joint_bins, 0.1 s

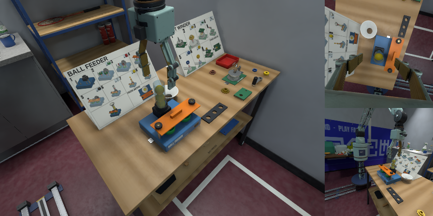R joints -11 45 93 0 42 7, 856 162 256, 0 0 -100, 7 -100 0, 126. Torso joints 255. Base. Camera 525 -275 626, 44 57 -70, 74 -67 -8

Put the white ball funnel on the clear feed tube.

128 128 128 128 128 128 187 128 128 128 128
